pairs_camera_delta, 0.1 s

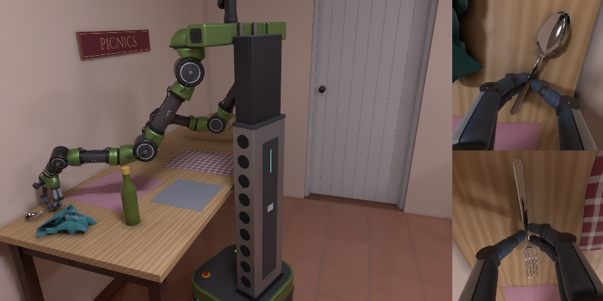R -441 7 2009, 4 94 34, 93 10 -36, 2, tips 0 -11 145, 12 9 146, -12 9 146. L -754 242 1473, -2 98 21, -94 -9 34, 7, tips 0 13 146, 12 -7 146, -12 -15 148. Base. Camera 726, -3 -94 -34

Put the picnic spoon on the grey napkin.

R: position x=+0 y=+0 z=+0 grip=-2 thumb thumb_x=+0 thumb_y=+8 thumb_z=-3 index index_x=+0 index_y=-8 index_z=-3 middle middle_x=+0 middle_y=-7 middle_z=-3 | L: position x=-1 y=-7 z=-5 rotation rx=+1.0 ry=+0.2 rz=-0.6 grip=+8 thumb thumb_x=+0 thumb_y=+5 thumb_z=+0 index index_x=+0 index_y=-5 index_z=+0 middle middle_x=+0 middle_y=-5 middle_z=+0 | base forward=+0 left=+0 turn_left=+0.0
